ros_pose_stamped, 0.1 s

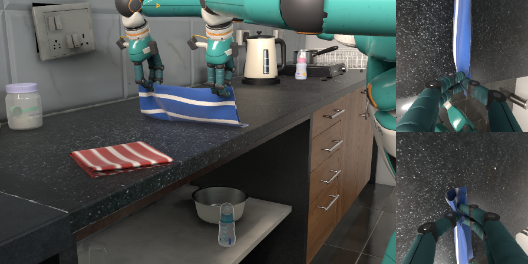R 548 -473 940, -24 -35 -91, -66 -63 42, 0, tips 0 -7 145, 12 2 146, -12 3 146. L 392 -311 940, -18 -40 -90, -66 -63 41, 0, tips 0 8 145, 12 -2 148, -12 -5 145. Camera 682 699 1078, -21 -95 -22, -98 22 -1
right_pose: {position: {x: 0.5478, y: -0.4732, z: 0.9398}, orientation: {x: 0.901, y: -0.376, z: -0.045, w: 0.212}}
right_gripper: {position: 0.0000}
right_thumb: {thumb_x: 0.0000, thumb_y: -0.0073, thumb_z: 0.1448}
right_index: {index_x: 0.0115, index_y: 0.0020, index_z: 0.1462}
right_middle: {middle_x: -0.0115, middle_y: 0.0034, middle_z: 0.1465}
left_pose: {position: {x: 0.3922, y: -0.3107, z: 0.9402}, orientation: {x: 0.903, y: -0.365, z: -0.007, w: 0.226}}
left_gripper: {position: 0.0000}
left_thumb: {thumb_x: 0.0000, thumb_y: 0.0076, thumb_z: 0.1451}
left_index: {index_x: 0.0115, index_y: -0.0025, index_z: 0.1476}
left_middle: {middle_x: -0.0115, middle_y: -0.0046, middle_z: 0.1452}

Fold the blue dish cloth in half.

right_pose: {position: {x: 0.5660, y: -0.4558, z: 0.9192}, orientation: {x: 0.901, y: -0.375, z: -0.043, w: 0.212}}
right_thumb: {thumb_x: 0.0000, thumb_y: 0.0232, thumb_z: 0.1247}
right_index: {index_x: 0.0115, index_y: -0.0214, index_z: 0.1317}
right_middle: {middle_x: -0.0115, middle_y: -0.0206, middle_z: 0.1317}
left_pose: {position: {x: 0.4107, y: -0.2934, z: 0.9205}, orientation: {x: 0.903, y: -0.366, z: -0.007, w: 0.225}}
left_thumb: {thumb_x: 0.0000, thumb_y: -0.0068, thumb_z: 0.1378}
left_index: {index_x: 0.0115, index_y: 0.0118, index_z: 0.1403}
left_middle: {middle_x: -0.0115, middle_y: 0.0046, middle_z: 0.1410}
